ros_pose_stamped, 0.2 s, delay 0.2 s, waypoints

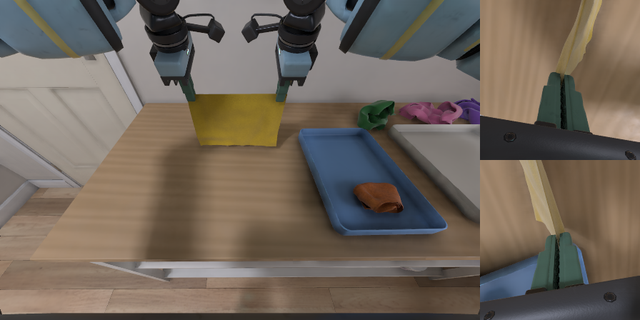R 629 -102 951, 28 -1 -96, 96 -1 28, 2. L 633 126 951, 28 0 -96, -96 2 -28, 2. Base. Head 0 49. Camera 238 0 1146, 66 0 -75, 0 -100 0
right_pose: {position: {x: 0.6293, y: -0.1020, z: 0.9513}, orientation: {x: 0.705, y: 0.695, z: 0.098, w: 0.103}}
right_gripper: {position: 0.0025}
left_pose: {position: {x: 0.6329, y: 0.1256, z: 0.9506}, orientation: {x: -0.694, y: 0.706, z: -0.102, w: 0.100}}
left_gripper: {position: 0.0025}
base: {forward: 0.0000, left: 0.0000, turn_left: 0.000}
head: {pan: 0.000, tilt: 0.848}

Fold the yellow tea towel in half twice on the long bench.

right_pose: {position: {x: 0.6705, y: -0.1021, z: 0.9511}, orientation: {x: 0.696, y: 0.694, z: 0.131, w: 0.134}}
right_gripper: {position: 0.0000}
left_pose: {position: {x: 0.6698, y: 0.1276, z: 0.9520}, orientation: {x: -0.691, y: 0.698, z: -0.133, w: 0.133}}
left_gripper: {position: 0.0000}
base: {forward: 0.0000, left: -0.0002, turn_left: 0.000}
head: {pan: -0.013, tilt: 0.846}
